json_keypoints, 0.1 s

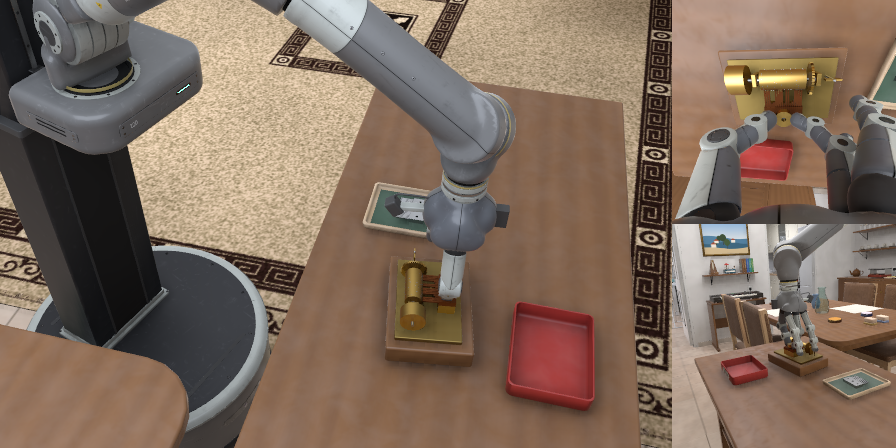R 741 19 94, 0 0 -100, -38 93 0, 17, tips 0 -22 175, 30 94 177, 0 19 178, -30 95 176. Camera 977 -684 898, -38 61 -69, 85 53 0
{"arm": {"points": [740.8, 18.7, 214.1, 747.8, 2.0, 94.0, 733.7, 36.4, 94.2], "thumb": [0.0, -21.7, 175.2], "index": [30.3, 93.9, 176.6], "middle": [0.0, 18.8, 177.9], "ring": [-30.3, 95.1, 176.3]}}

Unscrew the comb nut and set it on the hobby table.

{"arm": {"points": [741.2, 17.4, 214.4, 745.7, 7.7, 94.3, 736.2, 27.9, 94.4], "thumb": [0.0, -9.5, 170.9], "index": [30.3, 94.0, 176.5], "middle": [0.0, -2.4, 169.2], "ring": [-30.3, 95.1, 176.1]}}
